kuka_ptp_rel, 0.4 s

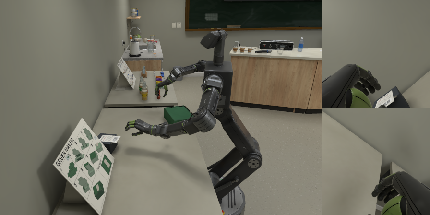R joints 60 72 -70 129 42 -61 58, 450 -250 941, 12 2 -99, 98 14 13, 35, tips 15 22 124, 21 71 125, 4 72 125, -12 73 122, -27 74 110. L joints 10 79 -48 114 -66 -41 136, 493 356 922, 78 -8 -61, -61 7 -79, 31, tips 15 -25 124, 21 -70 125, 5 -72 125, -12 -73 122, -27 -75 109. Torso joints 423. Base. Camera 22 1600 1610, 21 -90 -38, -98 -22 -1

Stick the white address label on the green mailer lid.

R: GRIP(34.8)
L: PTP_REL {A1 0.87, A2 -10.14, A3 -0.88, A4 -15.91, A5 -21.51, A6 -4.15, A7 16.80}
L: GRIP(34.4)
